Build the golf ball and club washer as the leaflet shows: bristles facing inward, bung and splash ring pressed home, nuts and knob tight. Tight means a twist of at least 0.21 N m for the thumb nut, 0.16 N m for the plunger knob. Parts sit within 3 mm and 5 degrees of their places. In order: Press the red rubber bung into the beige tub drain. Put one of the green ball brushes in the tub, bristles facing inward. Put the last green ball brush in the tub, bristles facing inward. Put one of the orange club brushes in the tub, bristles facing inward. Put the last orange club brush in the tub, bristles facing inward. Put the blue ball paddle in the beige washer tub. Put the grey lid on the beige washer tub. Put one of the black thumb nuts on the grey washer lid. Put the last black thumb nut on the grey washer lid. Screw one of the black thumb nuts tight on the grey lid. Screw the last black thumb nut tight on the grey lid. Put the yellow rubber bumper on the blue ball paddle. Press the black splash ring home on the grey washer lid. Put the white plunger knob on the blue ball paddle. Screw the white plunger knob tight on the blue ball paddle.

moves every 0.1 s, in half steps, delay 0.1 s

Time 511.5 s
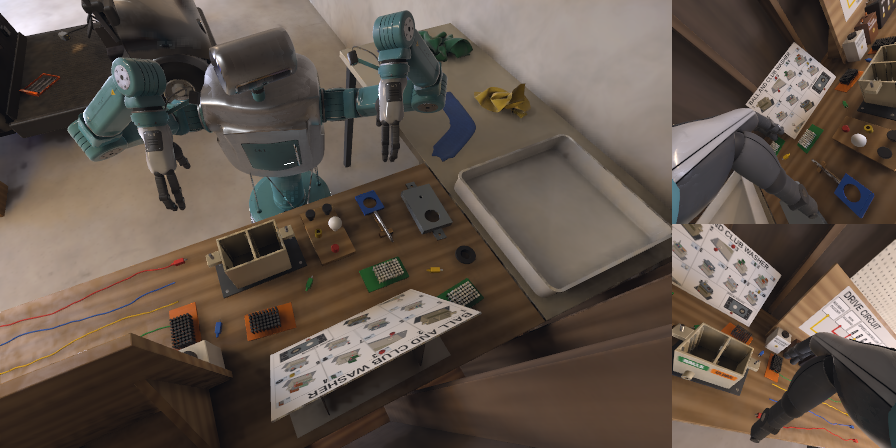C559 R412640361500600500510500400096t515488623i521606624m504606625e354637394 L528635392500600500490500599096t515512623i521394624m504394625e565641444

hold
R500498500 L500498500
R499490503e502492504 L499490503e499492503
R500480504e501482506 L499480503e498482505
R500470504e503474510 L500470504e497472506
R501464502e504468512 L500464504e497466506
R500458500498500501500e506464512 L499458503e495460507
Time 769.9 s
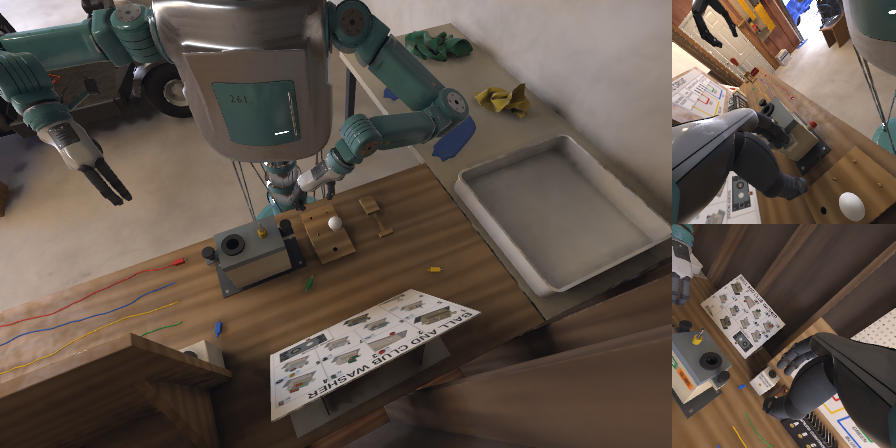C559 R393621343513598484561479423046t515516624i524577625m507578626e316597412 L490667368500600500595500531058t515490624i524416625m506417625e570631416

L558566529500514500500
L543552523500510500500
L524530512
hold
hold
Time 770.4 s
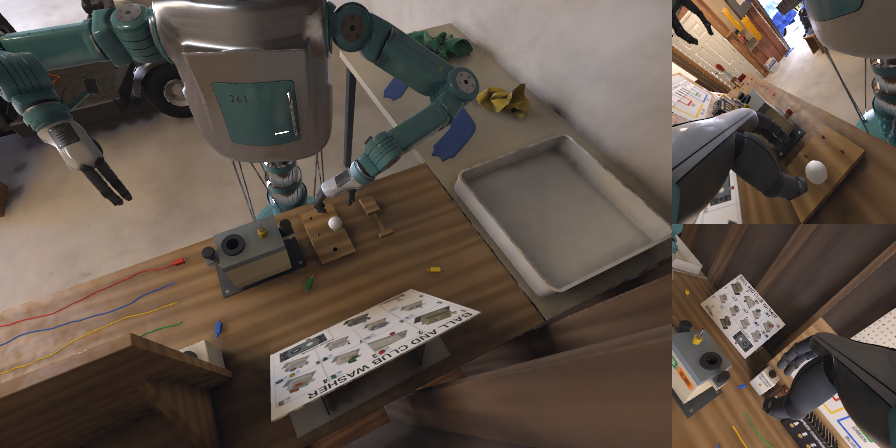C559 R393621343513598484561479423046t515516624i524577625m507578626e316597412 L500678373499600500597501524058t515490624i524416625m506417625e575627426

hold
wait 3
L498532501500502500500
L497564499
L496588497
L496590497
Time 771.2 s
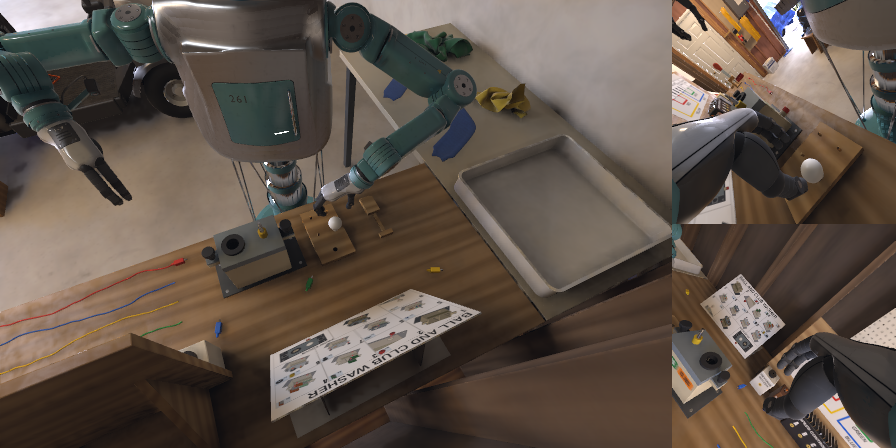C559 R393621343513598484561479423046t515516624i524577625m507578626e316597412 L499686373499600500597500523058t515490624i524416625m506417625e573632426

L497574499e484526499
L500550500499500498500
L500524500
hold
hold
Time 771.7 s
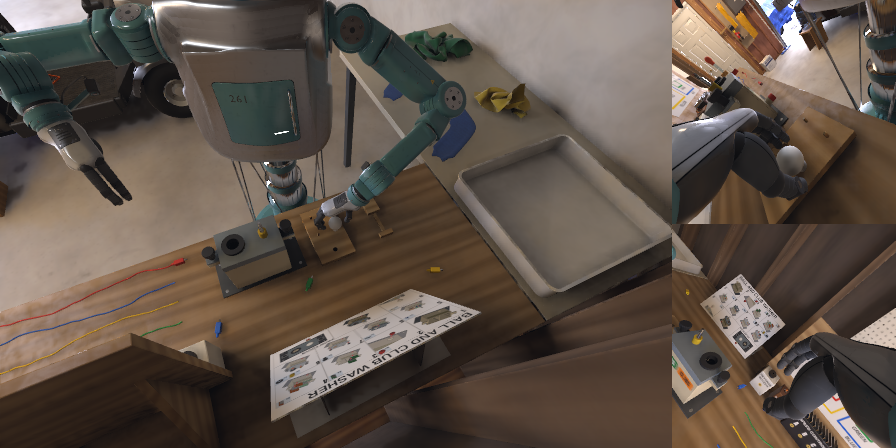C559 R393621343513598484561479423046t515516624i524577625m507578626e316597412 L499700372500600500597500523058t515490624i524416625m506417625e570637426

Lt500497500i500503500m500503500
Lt500491500i500508500m500508500
Lt500488500i500512500m500512500
Lt500489500i500512500m500512500
Lt500490500i500511500m500511500
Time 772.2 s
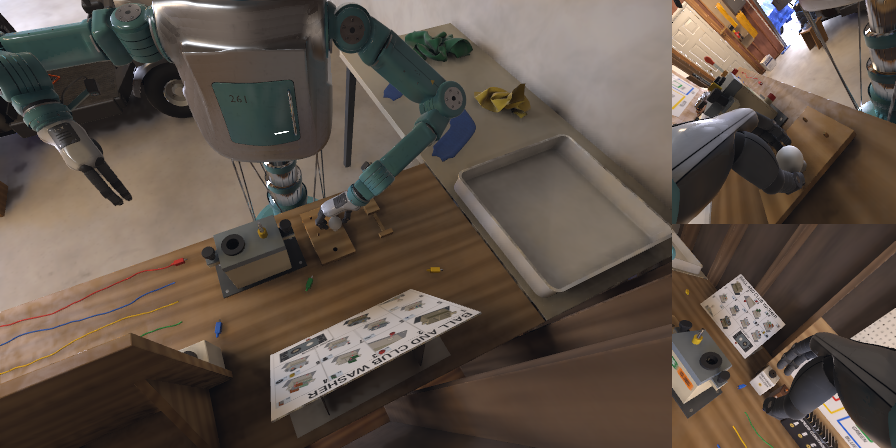C559 R393621343513598484561479423046t515516624i524577625m507578626e316597412 L499700372500600500597500523037t515479624i524428625m506428625e570637426

Lt500502500i500505500m501500500
Lt500497499i500501499m500501499
L502502499t501490498i499502499m500503498
Lt501485497i499504499m499505498
Li499505499m500505498
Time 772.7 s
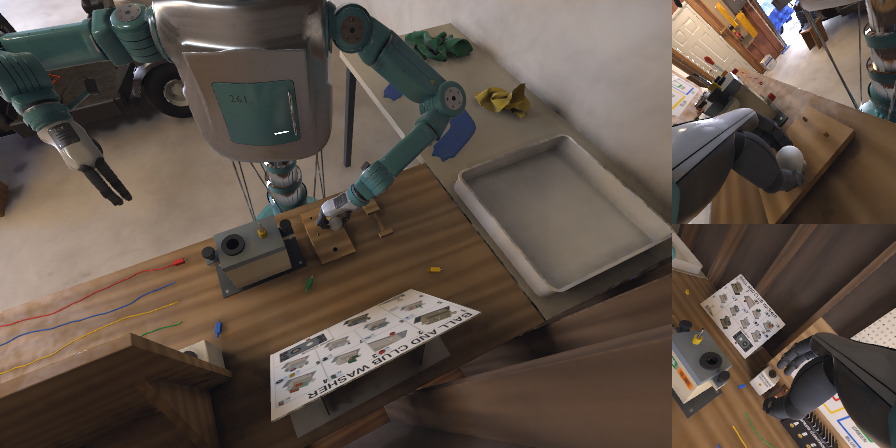C559 R393621343513598484561479423046t515516624i524577625m507578626e316597412 L499700372500600500597500523034t515479624i524430625m506429625e570637426

Lt501487497i499507498m500507498
hold
Li499507499
hold
L500490500
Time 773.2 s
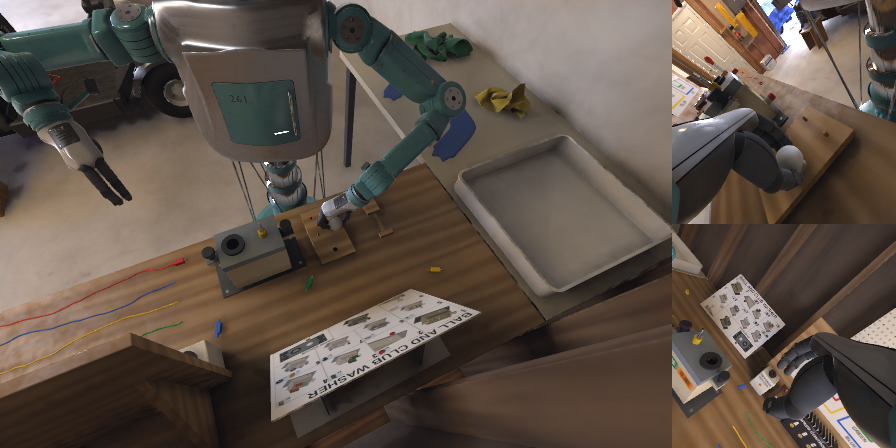C559 R393621343513598484561479423046t515516624i524577625m507578626e316597412 L499700372500600500597500523034t515478624i524430625m506430625e570637426

L502472499
L502452499
L500436500
L493424490500494500500
L479416468500486500500
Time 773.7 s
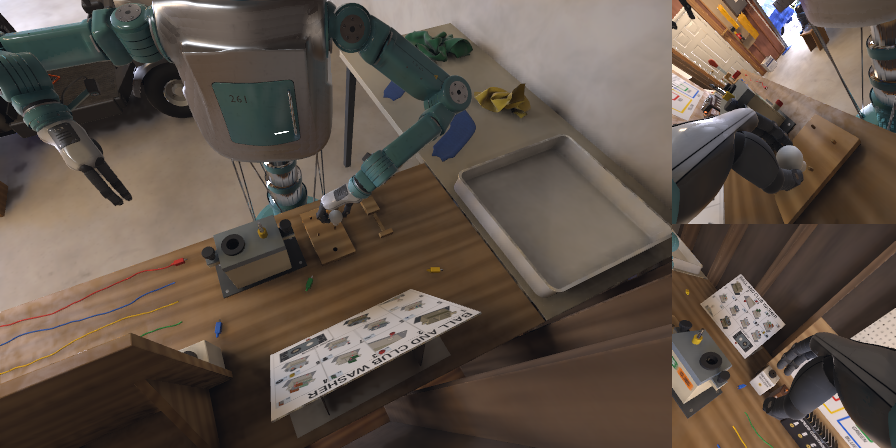C559 R393621343513598484561479423046t515516624i524577625m507578626e316597412 L499687371500600499597500525034t515478624i524430626m506430625e573632425

L465418450500478500500
L458424436501470502500
L454430429501466502500
L453434427500464500500
L451434431500464500500
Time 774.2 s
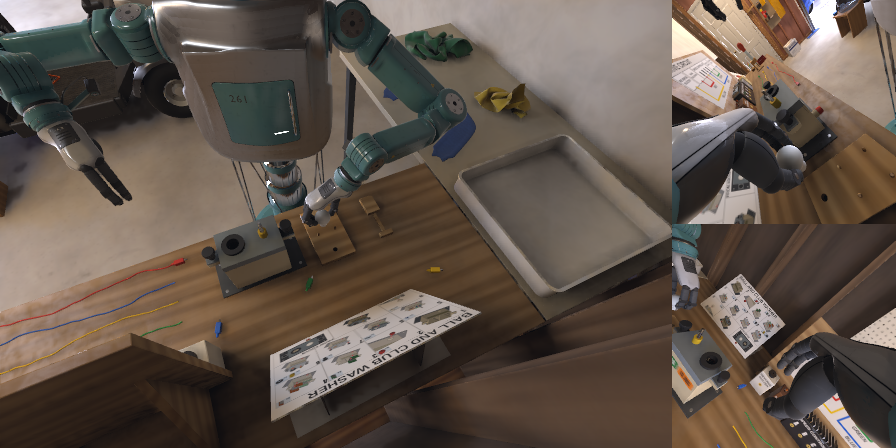C559 R393621343513598484561479423046t515516624i524577625m507578626e316597412 L488668355500600500587500549034t515478624i524430626m506430625e564635409

L448434435500464500500
L445438445500464500500
L442444462500462500500
L439454482498460501500
L437464497497460499500
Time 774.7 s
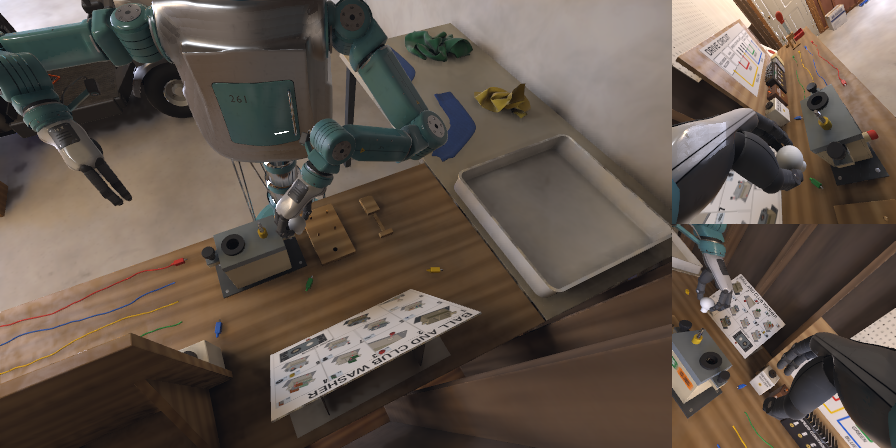C559 R393621343513598484561479423046t515516624i524577625m507578626e316597412 L473652343500600501565500576033t515478624i524430626m506430625e548634391

L436470506498462501500
L433472515500462500500
L433478519500462500500
L436484520500464500500e422490462
L449500515500472500500e447482471
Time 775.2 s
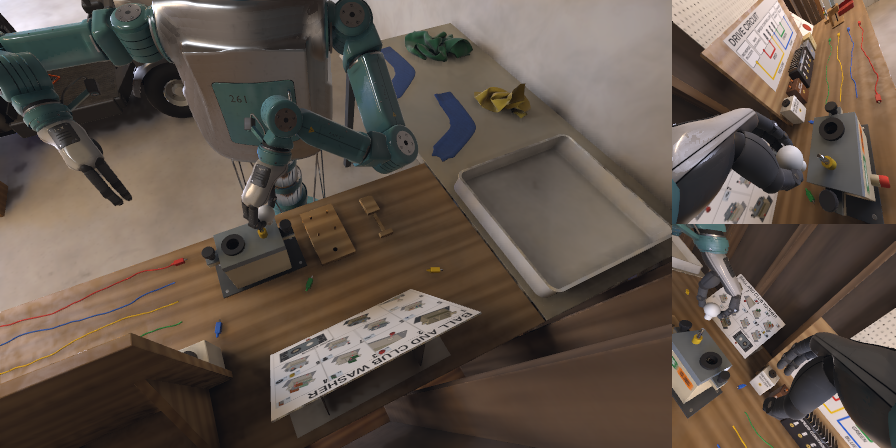C559 R393621343513598484561479423046t515516624i524577625m507578626e316597412 L456646347500600500536500593033t515478624i524430626m506430625e529633380

L472522508500484500500e478490489
L489528501500494500500e498502501
L498518501
L500504500500500500500
hold
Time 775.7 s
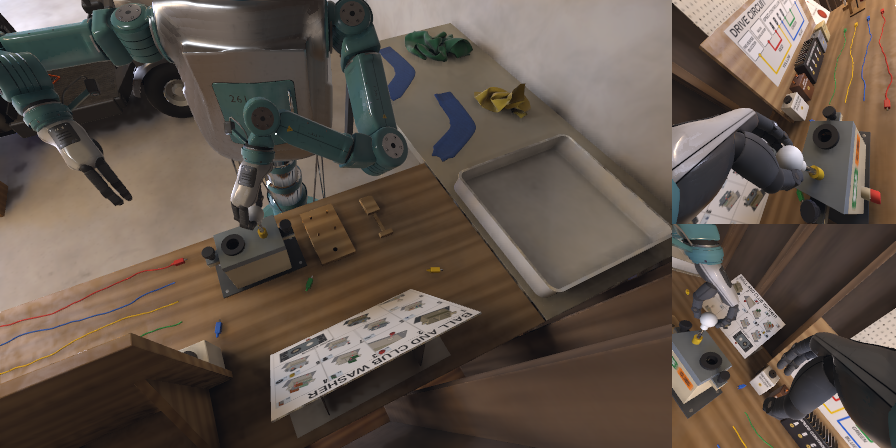C559 R393621343513598484561479423046t515516624i524577625m507578626e316597412 L453650348500600500529500596033t515478624i524430626m506430625e526633378

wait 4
L498502501
L498506501
L498508501
L498508501
L498508501
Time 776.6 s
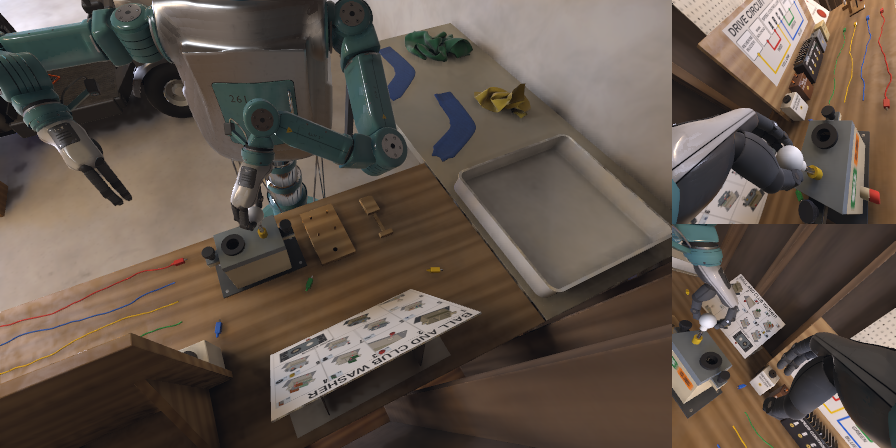C559 R393621343513598484561479423046t515516624i524577625m507578626e316597412 L452651348500600500529500596033t515478624i524430626m506430625e526633379

L500508500
L500508500
L500508500
L499508498
hold
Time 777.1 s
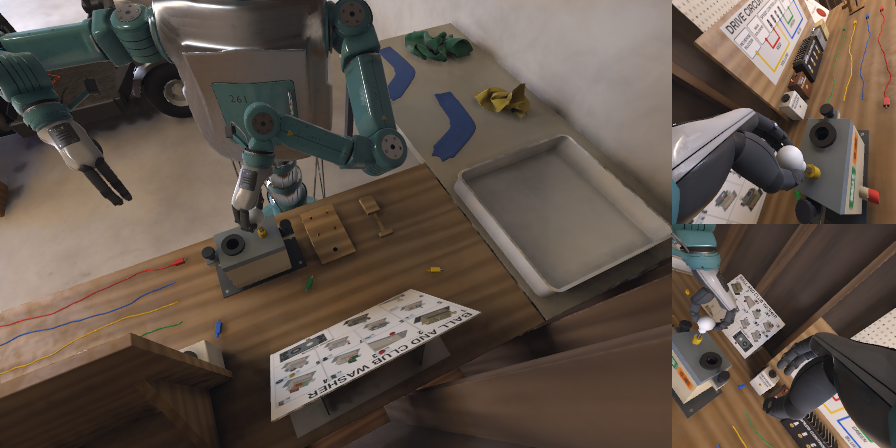C559 R393621343513598484561479423046t515516624i524577625m507578626e316597412 L452653348500600500529500596033t515478624i524430626m506430625e526634379

hold
hold
L501502502500540500500t501485497i499508498m500507498
L501502502500582500500t501484497
L501502502500602500500
L501502502500604500500
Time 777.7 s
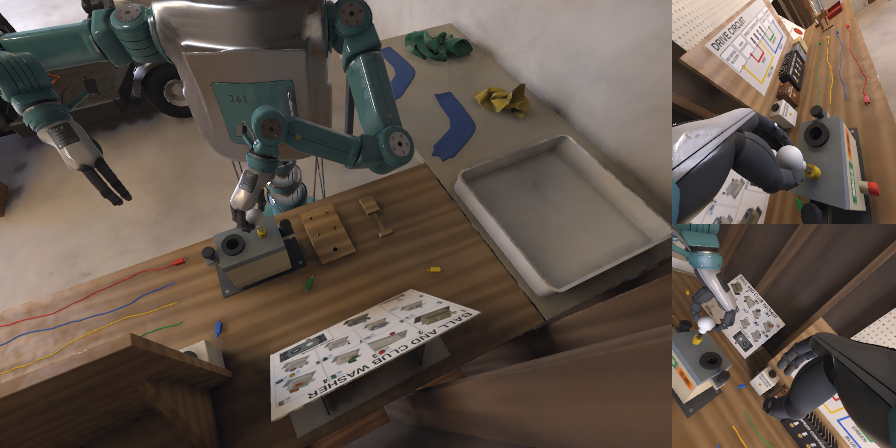C559 R393621343513598484561479423046t515516624i524577625m507578626e316597412 L452654348500600500561500579033t516478624i524431625m506430625e535632381

L500502500501604502500
L500502500503602501500
L500502500501602502500
L500502500501604502500
L500502500500604500500
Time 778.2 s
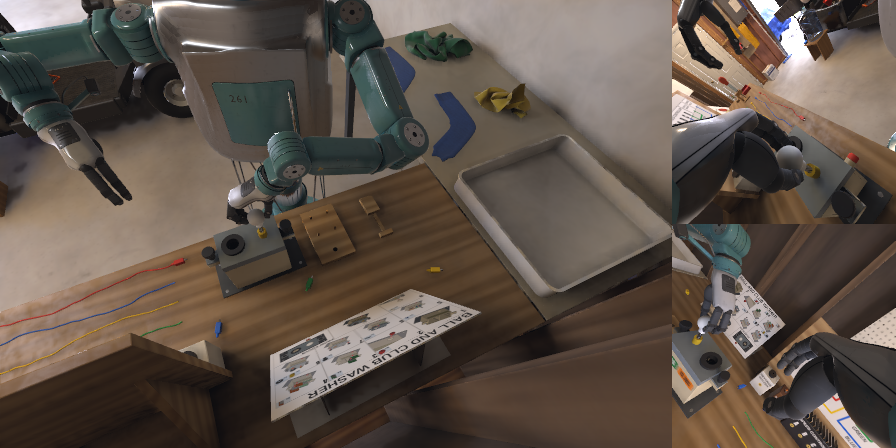C559 R393621343513598484561479423046t515516624i524577625m507578626e316597412 L452654348500600500600500499033t516478624i524431625m506430625e534626378

L502502499500604500500
L500502500500604500500
L501502502502604499500e423442465
L501504502502604499500e426416466
L502504499500602500500e421410474
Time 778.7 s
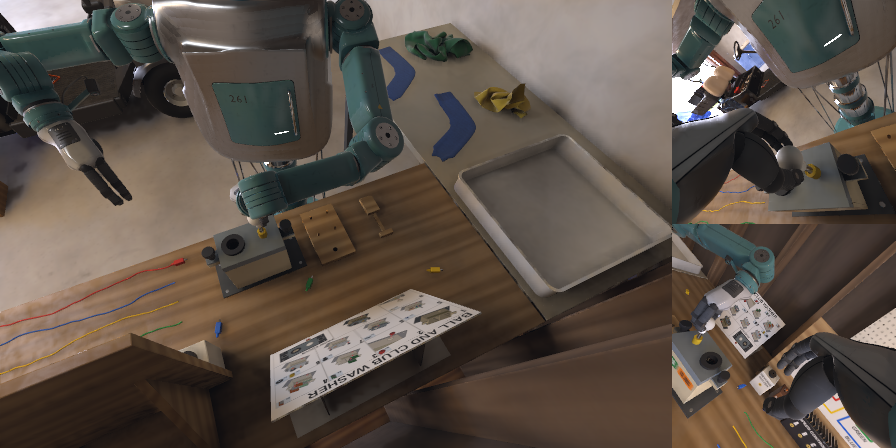C559 R393621343513598484561479423046t515516624i524577625m507578626e316597412 L453654348500600500558500419033t516478624i524431625m506430625e515614369

L502502499500602500500e414424486
L502502499499596498500e417446496
L500502500499562498500
hold
hold
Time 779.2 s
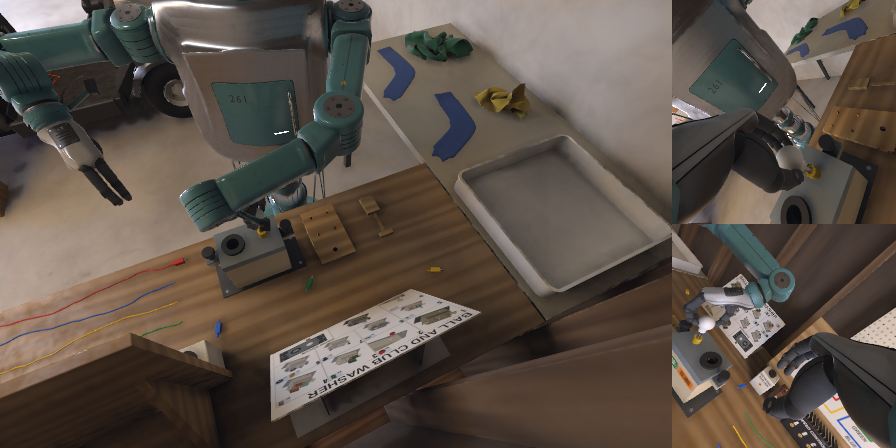C559 R393621343513598484561479423046t515516624i524577625m507578626e316597412 L453654348500600500490500401033t516478624i524431625m506430625e500602368

L502502499500502500500
hold
L500502500
Lt500492498i500504499m500503499
L500504500t499500500i500501500m500501500
L500504500500478500500t500501500i500499500m500499500
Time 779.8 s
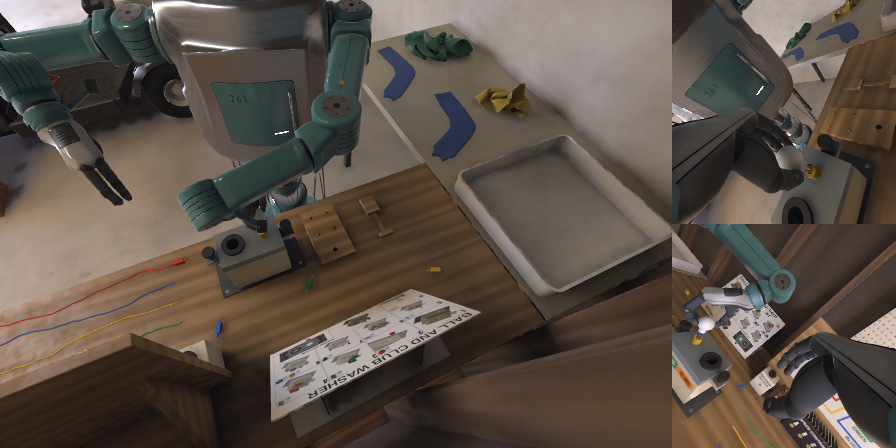C559 R393621343513598484561479423046t515516624i524577625m507578626e316597412 L453654348500600500489500401034t516480624i524431625m506430625e500602368

L500502500500436500500t500501500i500498500m500498500
L500500500500404500500t500501500i500497500m500497500e590508500
L502500499500392500500t500502500i500497500m500497500
L500498500500388500500t500506500i500492500m500493500
L499498498501388502500t500505500e610502521
